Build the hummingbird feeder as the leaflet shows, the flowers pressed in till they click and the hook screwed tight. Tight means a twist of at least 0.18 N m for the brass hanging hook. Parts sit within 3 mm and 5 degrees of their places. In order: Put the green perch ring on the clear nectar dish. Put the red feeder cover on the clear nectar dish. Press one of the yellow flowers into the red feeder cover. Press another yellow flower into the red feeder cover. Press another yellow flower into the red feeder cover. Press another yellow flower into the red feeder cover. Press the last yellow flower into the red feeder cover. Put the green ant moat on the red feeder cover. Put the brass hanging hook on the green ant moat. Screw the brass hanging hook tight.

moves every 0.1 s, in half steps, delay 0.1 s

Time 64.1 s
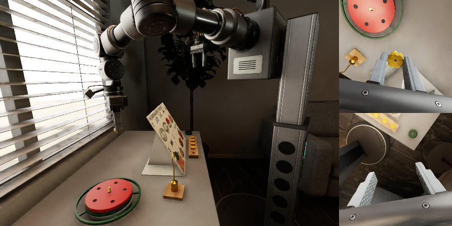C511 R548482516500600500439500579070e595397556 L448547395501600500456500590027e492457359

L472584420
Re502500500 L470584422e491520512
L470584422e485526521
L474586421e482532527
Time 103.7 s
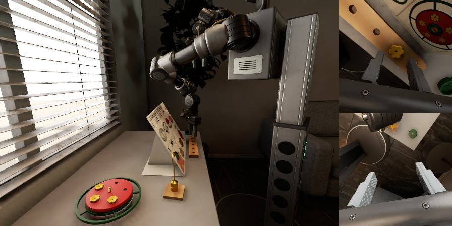C511 R548482516500600500439500579070e595397555 L534588492500600500456500590041e488486466

hold
L502516502
L503532503
L503538503
L502532500
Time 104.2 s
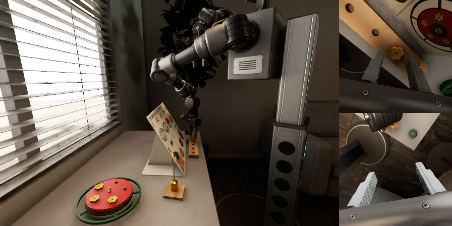C511 R548482516500600500439500579070e595397555 L534592492500600500456500590041e489488466

L500526500
L502522500
hold
L500504500
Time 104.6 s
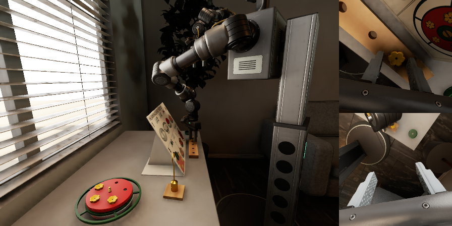C511 R548482516500600500439500579070e595397555 L534597492500600500456500590041e490492466

L500500500
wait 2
L500500500500500500460
L500500500500500500460
L500500500500500500460
L500500500500500500465
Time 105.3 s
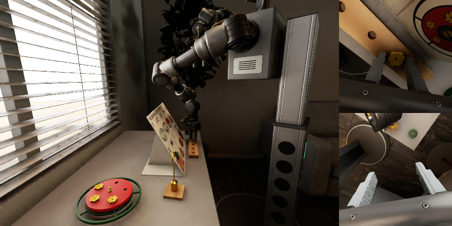C511 R548482516500600500439500579070e595397555 L534597492500600500456500590028e490492466

hold
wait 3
L500484500
L498458498
L491426496e479442504
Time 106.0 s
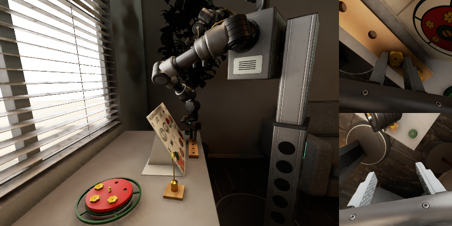C511 R548482516500600500439500579070e595397555 L534595492500600500456500590027e490492466

L479402493e471418500
L461392490
L447394482
L436398476
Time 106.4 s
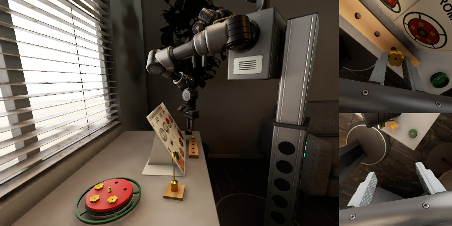C511 R548482516500600500439500579070e595397555 L529576491500600501456499590027e485478465

L430402474
L430404474
L430402474e473408427
L428404472
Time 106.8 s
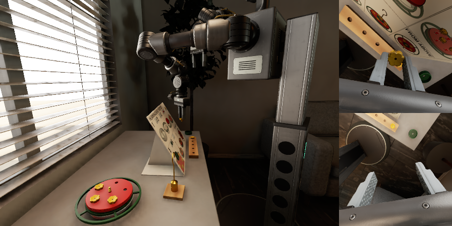C511 R548482516500600500439500579070e595397555 L515557486500600501456500590027e476461452

L427406470
L422414465
L420420454
L421430442
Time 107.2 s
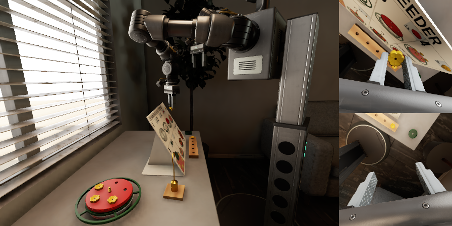C511 R548482516500600500439500579070e596397555 L501539479500600501456500590027e473445434

L423436430e504462388
L426450418e509474385
L428464409e515484386
L427478402e520490390
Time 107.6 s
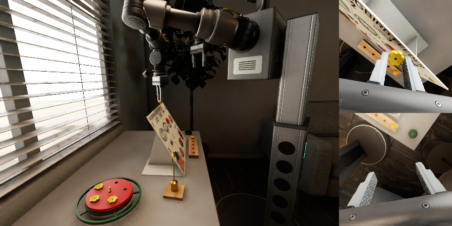C511 R548482516500600500439500579070e595397555 L486527465500600501456500590027e473437412

L428488400e523500393
L428496398e525518397
L431502395e527528404
L437510396
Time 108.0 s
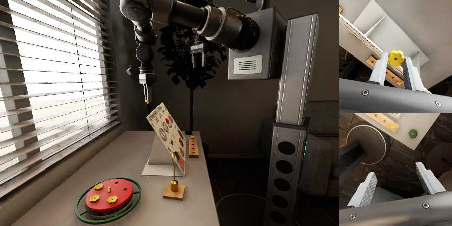C511 R548482516500600500439500579070e595397555 L471525445501600501456500590027e478438390

L441516395
L448526392
L454538392
L464554394
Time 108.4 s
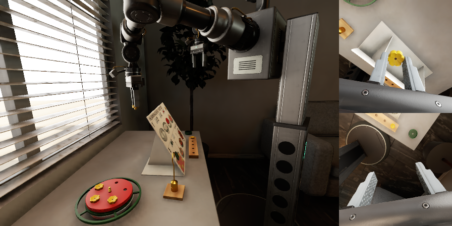C511 R548482516500600500439500579070e595397555 L460529424501600501456499590027e484446373

L471568399
L481580408
L492588416
L499592420
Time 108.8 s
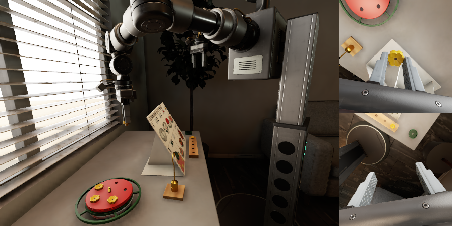C511 R548482516500600500439500579070e595397555 L455543405501600501456500590027e490455361

L503594423
L506598424
L508600424
L510598424
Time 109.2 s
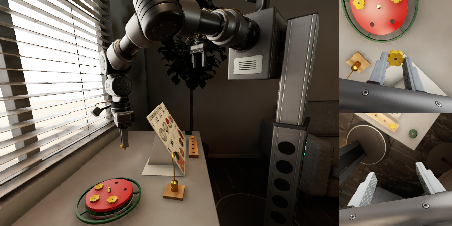C511 R548482516500600500439500579070e595397555 L456564388501600500456500590027e495461355

L510594426
L507582438e494514511
L504564452e491514514
L503542468e494512511
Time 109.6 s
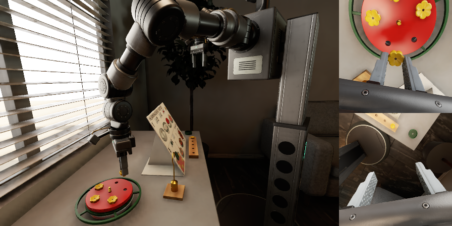C511 R548482516500600500439500579070e596397555 L458581375501600500456500590027e494464357

L501520484e499506506
Le502504500
hold
hold
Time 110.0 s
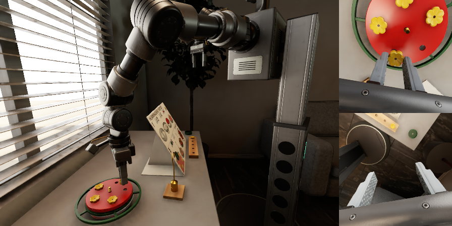C511 R548482516500600500439500579070e596397555 L458583373500600500456500590027e494465358

hold
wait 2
L504516499
L507530497
L507532497
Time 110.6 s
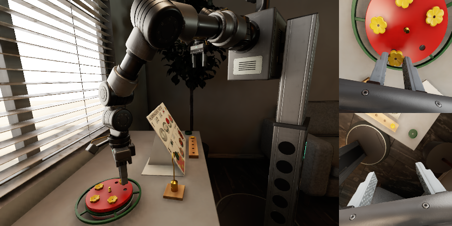C511 R548482516500600500439500579070e596397555 L458584373500600500456500590027e493465358

L504524499
L502520498e496514507
L502518498e496512507
L502512498e499508504
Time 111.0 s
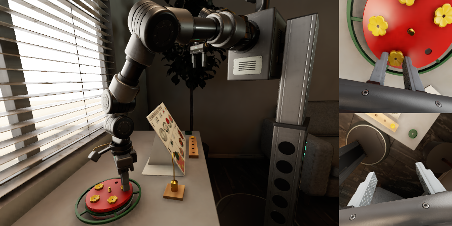C511 R548482516500600500439500579070e596397555 L459590373500600500456500590027e491467361

L500506500e500506502
L500500500
L500494500
L500492500
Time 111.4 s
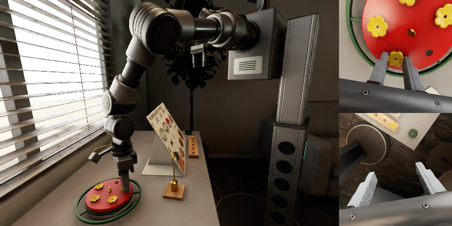C511 R548482516500600500439500579070e596397555 L459590373500600500456500590027e491468361

hold
hold
hold
hold
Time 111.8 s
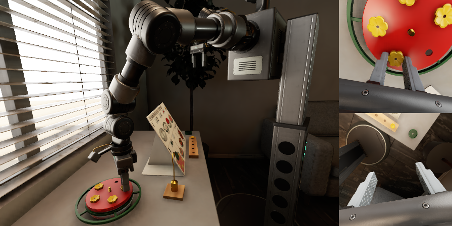C511 R548482516500600500439500579070e596397555 L459590372500600500456500590027e492468360

hold
L502504500
L502506500
hold
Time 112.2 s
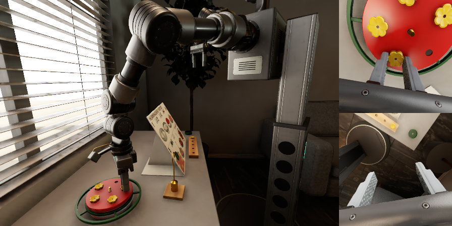C511 R548482516500600500439500579070e596397555 L459590372500600500456500590027e492468361

L500502500
hold
hold
L500500500500500500515
hold
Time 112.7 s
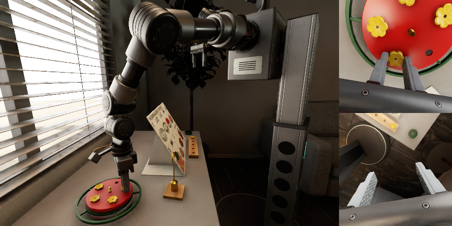C511 R548482516500600500439500579070e596397555 L459590373500600500456500590027e491468361

hold
hold
L502484500
L500458502
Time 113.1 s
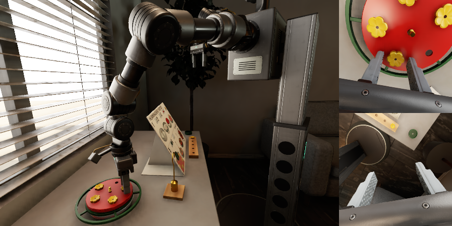C511 R548482516500600500439500579070e596397555 L459591373500600500456500590042e491468361

L499432516
L496416538
L495408560500498500500
L494406572
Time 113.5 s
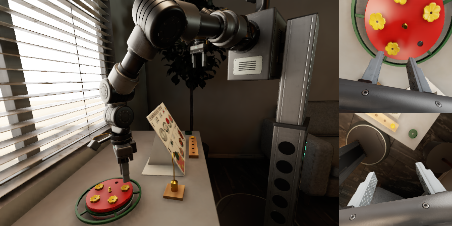C511 R548482516500600500439500579070e596397555 L458577377500600500456499590042e497463354

L493408578
L491408578498498498500
L491408578
L491406578500498500500
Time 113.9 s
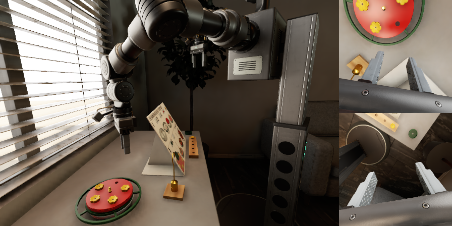C511 R548482516500600500439500579070e596397555 L457561390500600500455500589042e496461354

L495416571500498500500
L499440551
L502458539
L501468533
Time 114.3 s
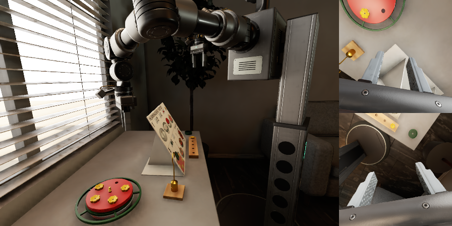C511 R548482516500600500439500579070e596397555 L456544404499600500454500589042e492460359

L501470533500498498500
Re500500500 L504466540e482476525
Re500500500 L508456557500498500500e476460536
L510442576e471444547
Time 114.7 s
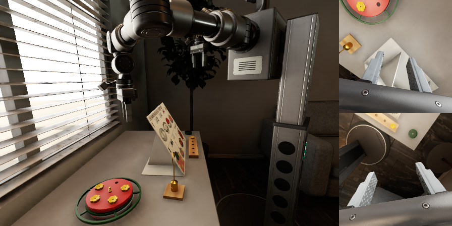C511 R548482516500600500439500579070e596397555 L456538410500600500453500588042e489456364

L521440593500498500500
L533452603500496500500
L544464610500496500500e464446580
L550476609500496500500e467444587
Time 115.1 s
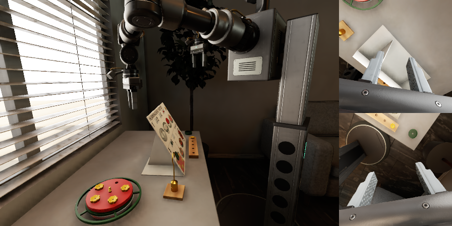C511 R548482516500600500439500579070e596397555 L461528429499600500451500587042e482446377

L558486609500496498500
L561494605500496498500
L563498606
L565500606502496498500
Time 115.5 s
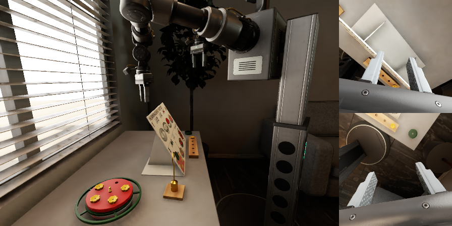C511 R548482516500600500439500579070e596397555 L472525450500600499449500586042e476438396

L567504605502496498500
L569510605500496498500e489486618
L570522599500496500500e494492622
L571532595e500506623
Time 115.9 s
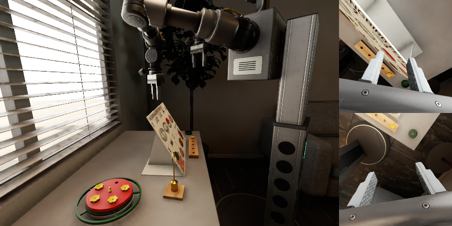C511 R548482516500600500439500579070e596397555 L483526468500600500447500585042e474436412

L573546586502496500500e504520613
L573560577
L572574563
L572582555500498498500
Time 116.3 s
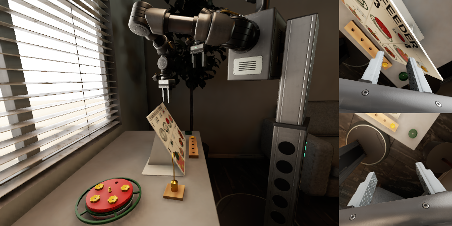C511 R548482516500600500439500579070e596397555 L499536487499600500444500583042e475442441

L572590544
L572594538
L569596531502498500500
L565596529
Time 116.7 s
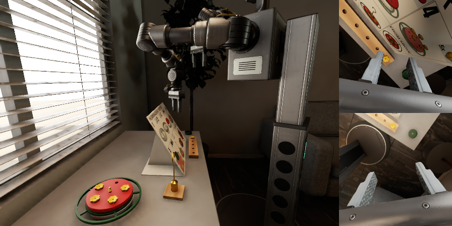C511 R548482516500600500439500579070e596397555 L512552495500600499444501583042e478453455

L562594528502498500500
L563594528502498500500
L563592528
L562588528500498500500
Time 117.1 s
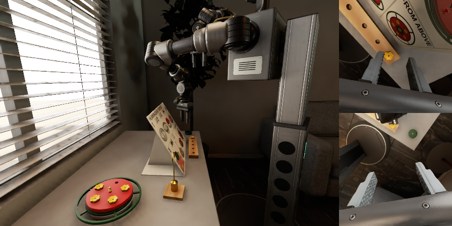C511 R548482516500600500439500579070e596397555 L526573501500600500442500581042e487474470

L552574524
L539558517
L521532509
hold
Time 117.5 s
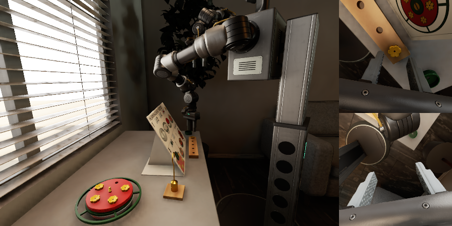C511 R548482516500600500439500579070e596397555 L535586506500600499442501581042e493484475

hold
hold
hold
L500516502
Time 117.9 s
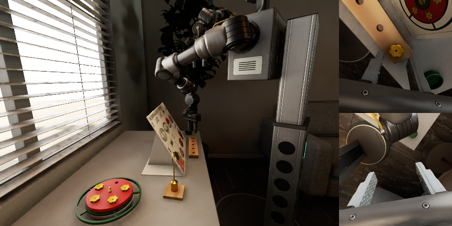C511 R548482516500600500439500579070e596397555 L536588506500600500442500581042e494485476

L500532502
L500540500
L498534500e510520500
L500528500e508514502
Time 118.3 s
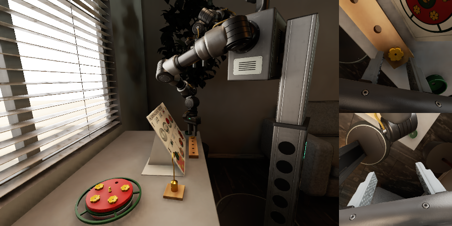C511 R548482516500600500439500579070e596397555 L536594506500600500442500581042e496490475

L500520500
L502512500
hold
hold
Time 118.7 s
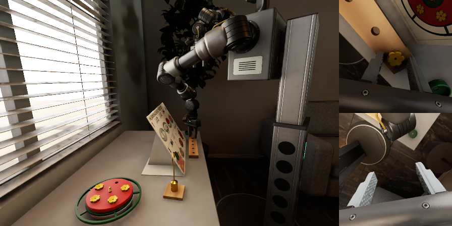C511 R548482516500600500439500579070e596397555 L536597506500600500442500581042e497491475

hold
L500500498500498500460
L500500500500498500460
L500500500500500500460
L500500500500500500469
hold
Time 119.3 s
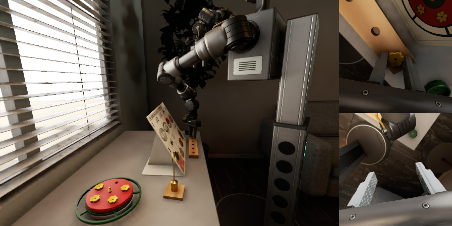C511 R548482516500600500439500579070e596397555 L536597506500600500441500581027e497491475

hold
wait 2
L500484500
L500458498
L493428496
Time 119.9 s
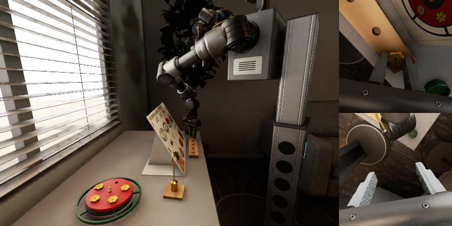C511 R548482516500600500439500579070e596397555 L536595506500600500441500581027e496491475

L481406492
L466394486e461412483
L450396483
L439400481
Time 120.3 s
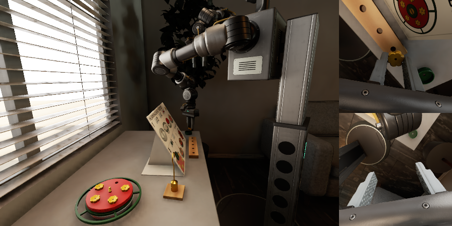C511 R548482516500600500439500579070e596397555 L531577504500600500441500581027e490479473

L431404479
L425404478
L425406476
L424404471e470416430
